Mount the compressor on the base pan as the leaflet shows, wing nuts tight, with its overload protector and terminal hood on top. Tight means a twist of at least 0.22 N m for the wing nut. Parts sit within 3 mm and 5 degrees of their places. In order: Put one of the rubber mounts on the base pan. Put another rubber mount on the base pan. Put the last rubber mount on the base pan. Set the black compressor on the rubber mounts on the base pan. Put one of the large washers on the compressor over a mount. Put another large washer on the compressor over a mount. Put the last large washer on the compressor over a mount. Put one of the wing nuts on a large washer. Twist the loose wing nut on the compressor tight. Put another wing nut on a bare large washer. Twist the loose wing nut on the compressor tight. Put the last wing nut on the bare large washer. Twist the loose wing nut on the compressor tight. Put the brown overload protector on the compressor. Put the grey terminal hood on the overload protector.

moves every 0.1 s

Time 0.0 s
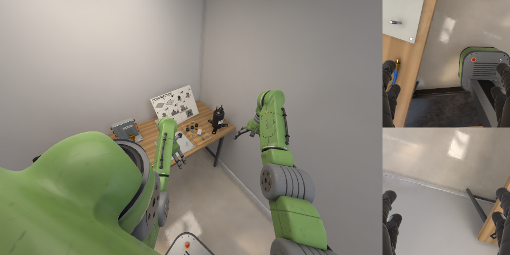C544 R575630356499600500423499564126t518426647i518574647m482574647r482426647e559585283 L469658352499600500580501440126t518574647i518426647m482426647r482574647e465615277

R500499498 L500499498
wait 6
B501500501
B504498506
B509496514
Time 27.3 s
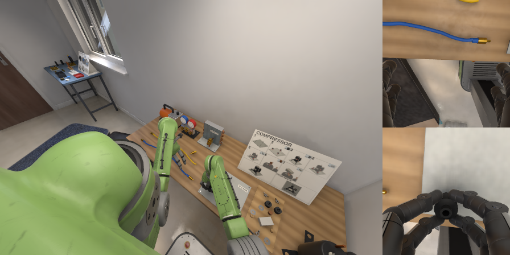C544 R522692324501600500586499450006t518489645i518511645m482511645r482490645e536624248 L469659352499600500580501440126t518574647i518426647m482426647r482574647e465616277

R499516499t500504499i501494498m501497499r501504499
R500515499t500507497i501490496m501492497r501508497
R500513499t500509496i501486494m501489495r501511495
R500508499t499507497i501487495m501490496r501510496
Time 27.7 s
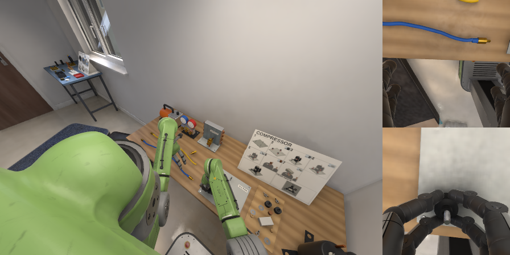C544 R522700324501600500586499450004t519490644i518510645m482510644r482491645e536626248 L469659352499600500580501440126t518574647i518426647m482426647r482574647e465616277

Rt499505498i501490496m501493498r501508497
Ri501491496m501494498r501507497
Rt499504498i501492496m501494498r501506497
Rt499503499i501494498m501496499r501504499
Rt500501499i500498499m500499499r500502499
Rt500499500i500501500m500501500r500499500
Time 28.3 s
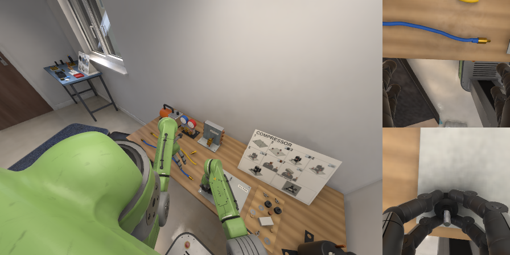C544 R522700324501600500586499450005t519489645i518511645m482510645r482490645e536626248 L469659352499600500580501440126t518574647i518426647m482426647r482574647e465616277

Rt500499500i500501500m500501500r500499500
Rt500498500i500501500m500502500r500498500
Rt500497500i500502500m500503500r500497500
Rt500493500i500506500m500507500r500492500
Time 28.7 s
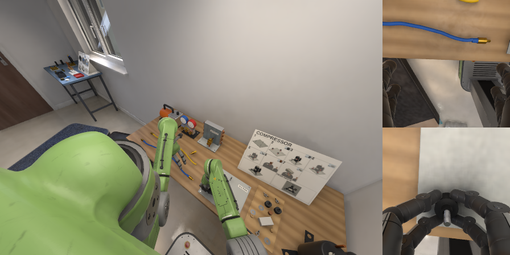C544 R522700324501600500586499450010t519487645i518513645m482512645r482488645e536626248 L469659352499600500580501440126t518574647i518426647m482426647r482574647e465616277

Rt500492501i500508501m500509501r500490501
Ri500508501
Ri500504501m500504501r500496501
Rt500499501
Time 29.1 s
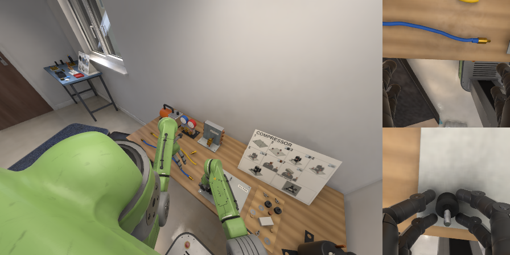C544 R522700324501600500586499450025t519480646i518521646m482520646r482480646e536626248 L469659352499600500580501440126t518574647i518426647m482426647r482574647e465616277

hold
Rm500500501
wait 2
R501489499
R502478498500501500500
R509469493500505500500
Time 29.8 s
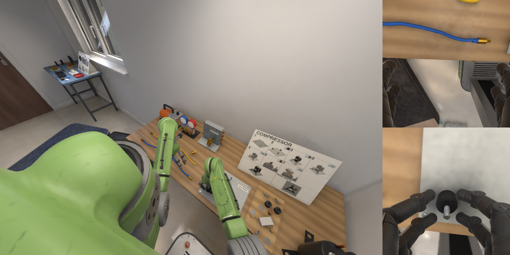C544 R522697324501600501586499449026t519479647i518521646m482521647r482479646e536625247 L469659352499600500580501440126t518574647i518426647m482426647r482574647e465616277

R520467488500510500500
R537477483500518500500
R551490480499524500500
R557498481499526500500
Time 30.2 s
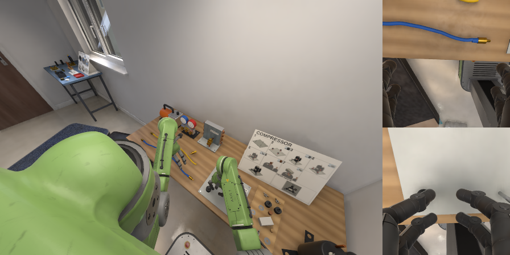C544 R537686318501600501571500430026t519479647i518521646m482521647r482479646e542625240 L469659352499600500580501440126t518574647i518426647m482426647r482574647e466616277

R557502484499527500500
R558506486499527500500
R559509486499526499500
R560508486499526499500
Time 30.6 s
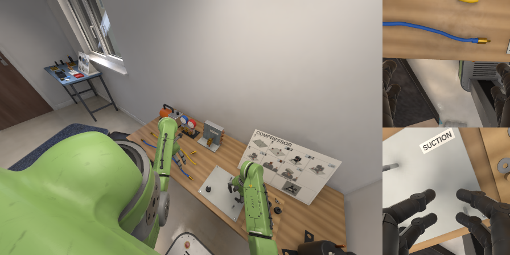C544 R562688312500600500539500408026t519479647i518521646m482521647r482479646e548627236 L469659352499600500580501440126t518574647i518426647m482426647r482574647e465616277

R560505487500526499500
R560503487500526499500
R558502485500526499500
R554503486500525499500
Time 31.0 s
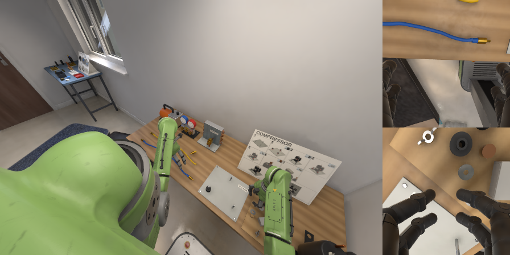C544 R588689307500600500501500400026t519479647i518521646m482521647r482479646e556628236 L469659352499600500580501440126t518574647i518426647m482426647r482574647e465616277

R547505488500522499500
R535505493500516499500
R523505496500511499500
R512503497500506499500
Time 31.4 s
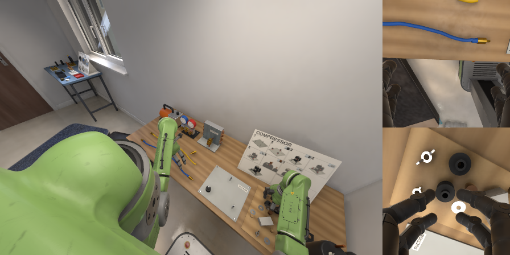C544 R604692304500600499475499403026t519479647i518521646m482521647r482479646e562628238 L469659352499600500580501440126t518574647i518426647m482426647r482574647e465616277

hold
hold
hold
R500509500
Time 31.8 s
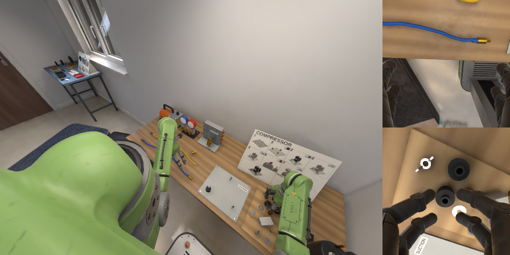C544 R605692304501600499473499404026t519479647i518521646m482521647r482479646e563628238 L469659352499600500580501440126t518574647i518426647m482426647r482574647e465616277

R501517500
R501517499
R500512499
R499507499
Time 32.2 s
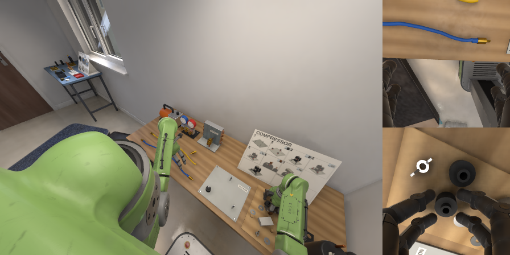C544 R605699304501600499474499404026t519479647i518521646m482521647r482479646e563629238 L469659352499600500580501440126t518574647i518426647m482426647r482574647e465616277

hold
hold
hold
Rt500503500i500498500m500497500r500502500
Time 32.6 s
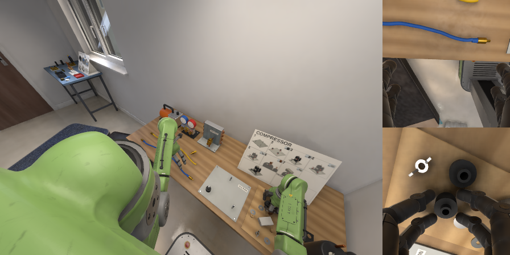C544 R605700304501600499473499404026t519479647i518521646m482521647r482479646e563630238 L469659352499600500580501440126t518574647i518426647m482426647r482574647e465616277

Rt500505500i500495500m500495500r500504500
Rm500494500
Rt499505500i500495500m500494500r500504500
Ri500496500r500504500
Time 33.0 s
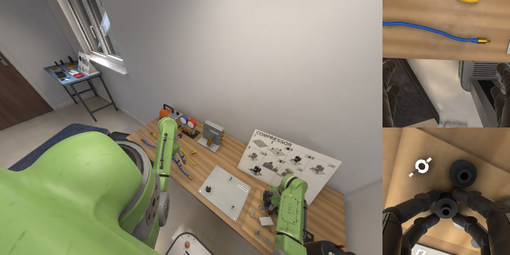C544 R605700304501600499473499404015t518485647i518516646m482514647r482483646e563630238 L469659352499600500580501440126t518574647i518426647m482426647r482574647e465616277

Rr500504500
Rt500504498i500493498m500493497r500506498
Rt500508497i500488496m500487495r500511496
R499498499t500509496i500488495m500486494r500511495
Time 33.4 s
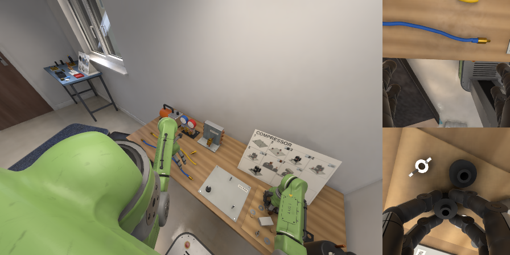C544 R605700304501600499473499404006t518488646i518510645m482510645r482488645e563630238 L469659352499600500580501440126t518574647i518426647m482426647r482574647e465616277

R495491498500499500500t500507497i500492496m500490496r500508496
R488484498t500505498i500495498m500494498r500505498
R474484498500499500500t500503499i500498499m500496498r500502499
R460486497499498500500r500502500
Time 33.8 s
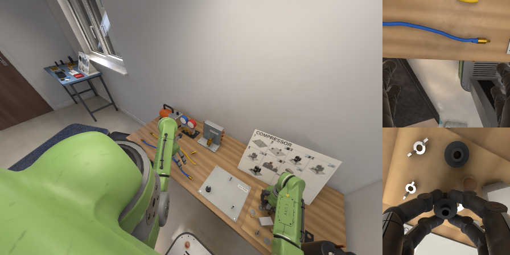C544 R597694303501600499475500403005t519489645i518510645m482509645r482489644e559630236 L469659352499600500580501440126t518574647i518426647m482426647r482574647e465616277

R450486495499497500500i500498499m500496499
R445485494500497501500m500497499
R442484494500497501500
R441484495t499502499m500497499r500502499
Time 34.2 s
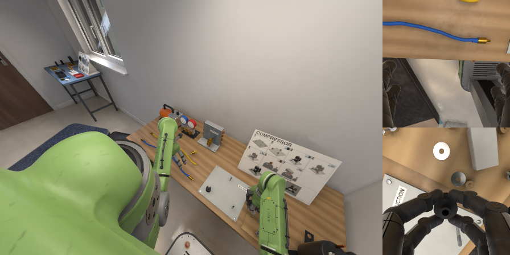C544 R576688302501600499479500402005t519489645i518510645m482509645r482489645e550631228 L469659352499600500580501440126t518574647i518426647m482426647r482574647e465616277

R445488494499498501500i500498499m500498499
R453493494499497501500t499501500i500499500r500501500
R465499497
R477504498
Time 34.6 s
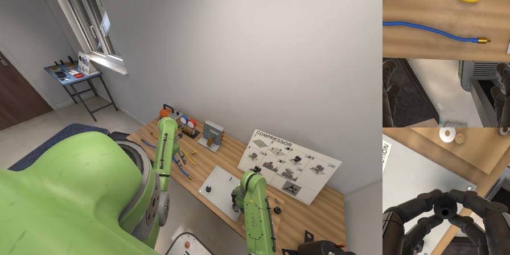C544 R555685300502600499482499402006t519488646i518511645m482510646r482488645e545631223 L469659352499600500580501440126t518574647i518426647m482426647r482574647e465616278

R488504499m501498499
Rt499501500i501500500m501500500r501500500
Rt499500500i501501500m501501500r501499500
Rr501498500
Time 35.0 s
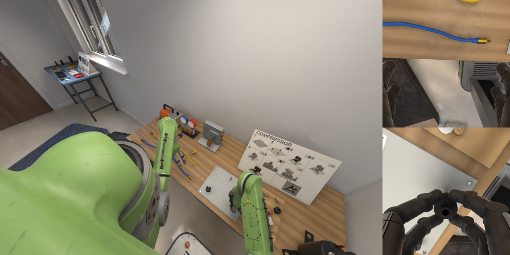C544 R553686300501600498482499402007t518488646i518511645m482511646r482488645e545631223 L469659352499600500580501440126t518574647i518426647m482426647r482574647e465616278

Rt500499500i501502501m500501501
R501502499
R501504498t500501500i501499500m501498500r501502500
R502504498t500503499i501497499m501496498r501503499
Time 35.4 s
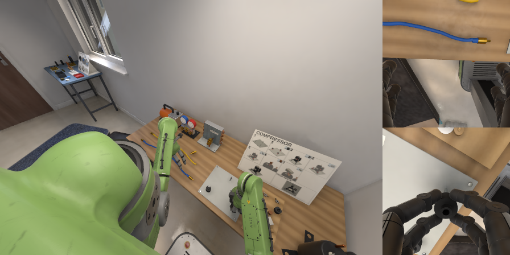C544 R554687300501600498482499402009t519487646i518512646m482512647r482487646e545632223 L469659352499600500580501440126t518574647i518426647m482426647r482574647e465616278

R502502498i501497499m501496498r501503499
R500501498t500502499i501498499m501497499r501501500
Rt500501499i501499499m501499499r501500500
R498501499i501500500m501499500r501500500
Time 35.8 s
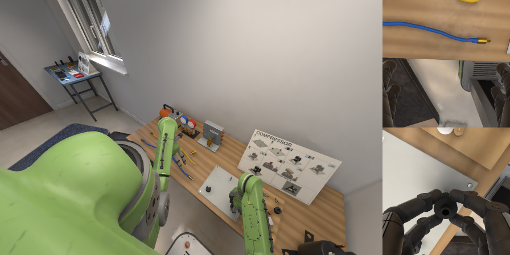C544 R554688299501600499482499402008t519488646i518512646m482511646r482487646e545632223 L469659352499600500580501440126t518574647i518426647m482426647r482574647e465616278

Ri501500500m501499500r501500500
R501500500t499503499i501496499m501496499r501504499
R502500500t499504499i501495498m501494498r501505498
R502501499t499503499i501497499m501496498r501503499
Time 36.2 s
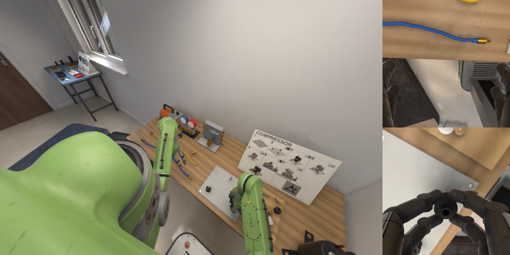C544 R554688300501600498482499402007t518488646i518511645m482511646r482488645e545632223 L469659352499600500580501440126t518574647i518426647m482426647r482574647e465616278

R501502498t500502499i501498499m501497498r501502499
Ri501499500m501497499r501501500
Rt500501500i501499500r501501500
R500500499i501498499m501497499r501502499
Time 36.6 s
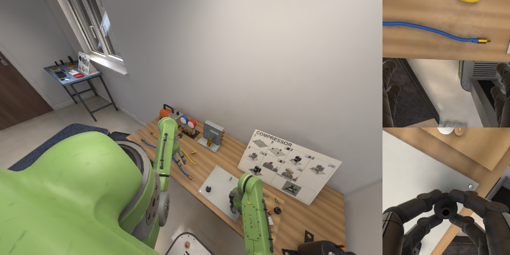C544 R554689300501600498482499402008t519488646i518512646m482511646r482487645e545632223 L469659352499600500580501440126t518574647i518426647m482426647r482574647e465616278

Ri501498499m501497499r501502499
Ri501498499m501498499r501501499
Ri501499499m501498499r501501499
R500503499i501499499m501498499r501501500
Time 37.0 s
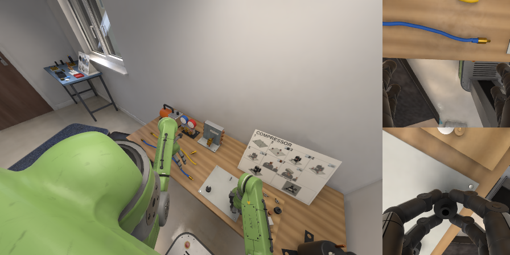C544 R554689300501600498482499402008t519488646i518511645m482511646r482487645e545632223 L469659352499600500580501440126t518574647i518426647m482426647r482574647e465616278

R501510499i501499500m501498500r501501500
R501515499i501499500m501498500r501502500
R501517499
R501516499i501498500m501498499r501502500
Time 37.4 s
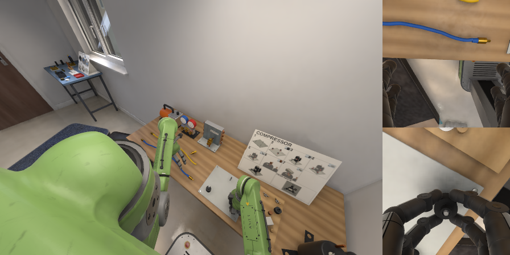C544 R554696300501600498482498402008t519488646i518512646m482511646r482487645e545634223 L469659352499600500580501440126t518574647i518426647m482426647r482574647e466616278

R500515499i501499500m501498499r501501500
R500511499501500500500i501500500m501499499r501500500
Rt499500500i501501500m501499500r501499500
Ri501501500m501500500r501499500
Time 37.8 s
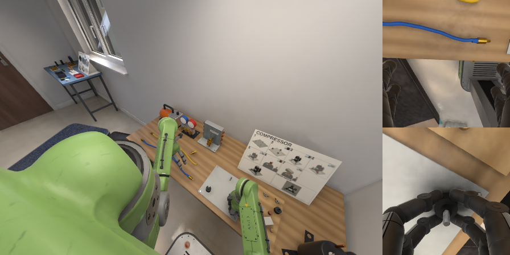C544 R554699300501600499482499402008t518488646i518512646m482512646r482487646e545635223 L469659352499600500580501440126t518574647i518426647m482426647r482574647e465616278

Rt500499500i501501500r501498500
Ri501501500r501499500
R500500499
Rt500501500i500499500r500501500
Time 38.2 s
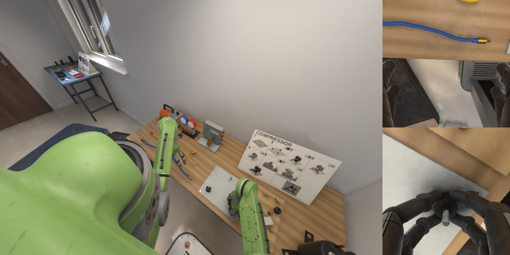C544 R554699300501600499482499402010t518487646i518513646m482512647r482486646e545636222 L469659352499600500580501440126t518574647i518426647m482426647r482574647e465616278

Rt499500500i500501500m500501500r500499500
Rt500499500m500502500
Rt500497500i500503500m500503500r500497500
Rt500497500i500503500m500503500r500497500
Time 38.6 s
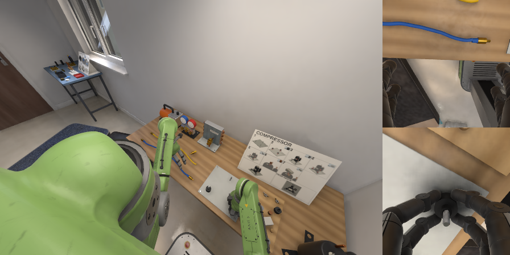C544 R554700300501600499482499402012t518486646i518514646m482514647r482485646e545636222 L469659352499600500580501440126t518574647i518426647m482426647r482574647e465616278

Rt500493500i500506500m500508500r500493500
Ri500506501r500495501
Rm500505500
hold
Ri500501500
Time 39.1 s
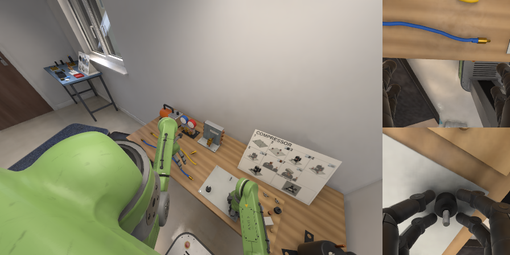C544 R554700300501600499482499402026t518479646i518521647m482521647r482479647e545636222 L469659352499600500580501440126t518574647i518426647m482426647r482574647e465616278

hold
hold
R501488499
R503477499500499500500
R513470499500496500500
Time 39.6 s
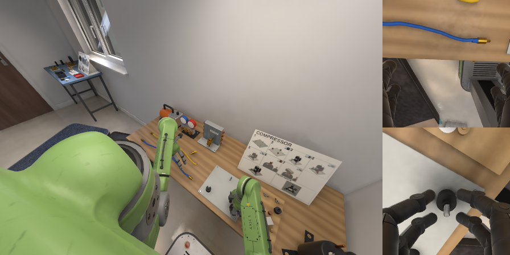C544 R555693300501600499483499401026t518479646i518521647m482521647r482479647e545634222 L469659352499600500580501440126t518574647i518426647m482426647r482574647e465616278

R526470498500493500500
R542479496500490500500
R554491494499487500500
R561499494499485500500
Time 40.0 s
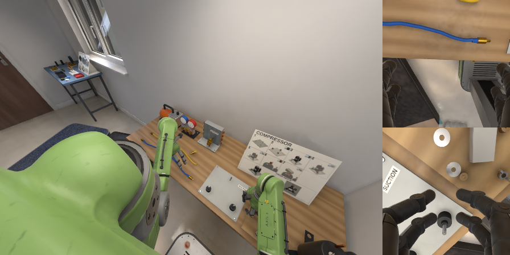C544 R575686298500600499500499400026t518479646i518521647m482521647r482479647e549630225 L469659353499600500580501440126t518574647i518426647m482426647r482574647e465616278

R562503496500485499500
R563505497500485499500
R562505498500485499500
R556505497500486499500
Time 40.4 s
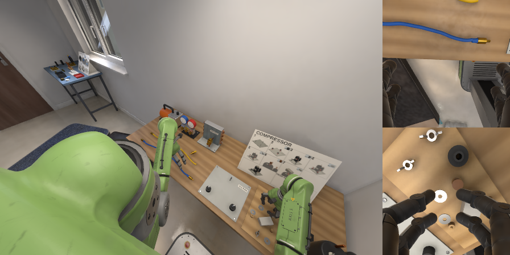C544 R601688297500600499522499402026t518479646i518521647m482521647r482479647e558628231 L469659352499600500580501440126t518574647i518426647m482426647r482574647e465616277

R548507496501487499500
R535509496501491499500
R523510496501494499500
R511507498
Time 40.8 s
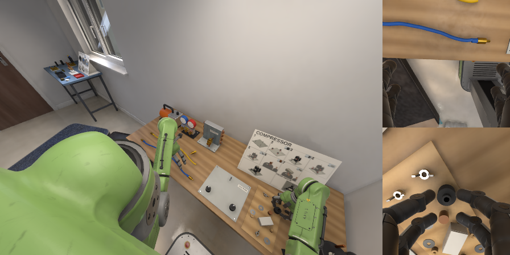C544 R614692296500600499533499406026t518479646i518521647m482521647r482479647e566626235 L469659352499600500580501440126t518574647i518426647m482426647r482574647e465616277

hold
R499499500500500499500
R499499499
R500500499
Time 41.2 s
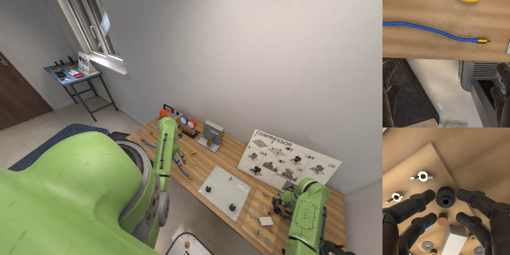C544 R614692296501600499534499406026t518479646i518521647m482521647r482479647e566626235 L469659352499600500580501440126t518574647i518426647m482426647r482574647e465616277

R500505499
R499510499
R499513499
R500513499
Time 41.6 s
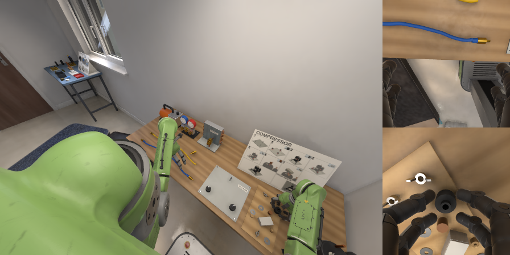C544 R614696296501600499534499406026t518479646i518521647m482521647r482479647e566627236 L469659352499600500580501440126t518574647i518426647m482426647r482574647e465616277

R500511499
R499508499
R499504499
hold
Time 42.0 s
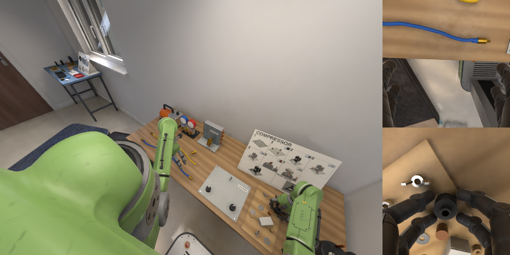C544 R614700296501600499534499406026t518479646i518521647m482521647r482479647e566628236 L469659352499600500580501440126t518574647i518426647m482426647r482574647e465616277

hold
Rt500504500i500495500m500495500r500505500
hold
Rt500504500i500495500m500495500r500505500
Rt500504500i500495500m500495500r500505500
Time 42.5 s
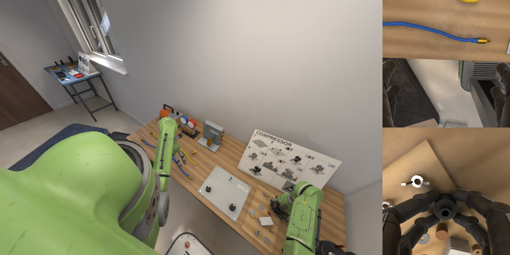C544 R614700296501600499534499406017t518483646i518516647m482516647r482484647e566628236 L469659352499600500580501440126t518574647i518426647m482426647r482574647e465616277

Rt500501500i500498499m500498499r500502499
Rt500507498i500489496m500489496r500511496
Rt500514494i500479490m500479490r500521490
Rt500518491i500474487m500475487r500526487
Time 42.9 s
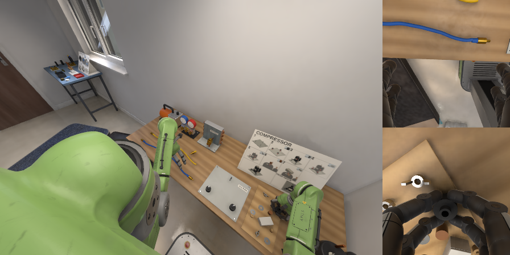C544 R614700296501600499534499406004t519488645i518508644m482509644r482491644e566628236 L469659352499600500580501440126t518574647i518426647m482426647r482574647e465616277

R499495500t500514494i500481491m500480491r500520491
R497487502t500512495i500484492m500483492r500517492
R490482508t499510496i500485493m500485493r500516493
R479481516t499508496i500487494m500487494r500514494
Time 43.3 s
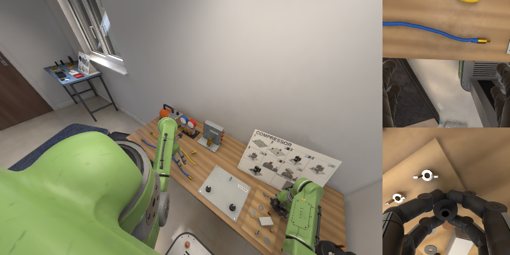C544 R611695299501600500534499406003t519489645i518509644m482509644r482491645e565627236 L469659352499600500580501440126t518574647i518426647m482426647r482574647e465616277

R468482524t499507498i500489496m500490496r500511496
R461485531t499505498i500491497m500492497r500509497
R457488534t499505498i500493497m500493497
R456490533500500500500t499503498i500495498m500495498r500506497
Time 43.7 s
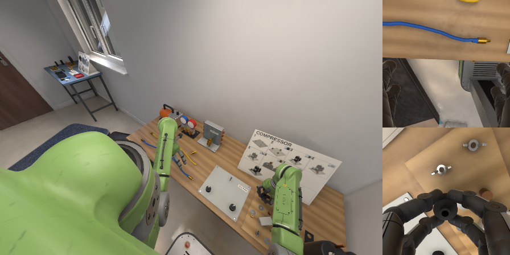C544 R597689310501600499534499406005t519489645i518509645m482509645r482490645e561625241 L469659352499600500580501440126t518574647i518426647m482426647r482574647e465616277

R456491533t499502499i500497499m500497499r500504498
R456492534t499501500i500499500m500499500r500502499
R457492535i500498499m500498499r500503499
R458493533t500503499i500497499m500497499r500504499
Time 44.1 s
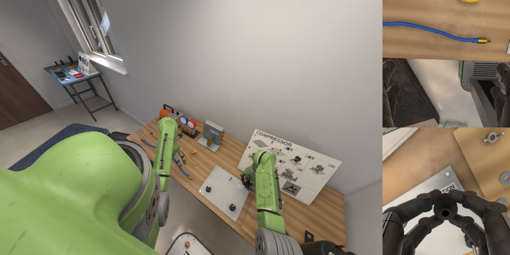C544 R576686328502600499534498406006t518488646i518510645m482510645r482489645e556622251 L469659352499600500580501440126t518574647i518426647m482426647r482574647e465616277

R460495530t500502499r500503499
R463498525t500501499i500498499m500498499r500502499
R470502519i500499500m500499500
R480505513t499500500r501501500
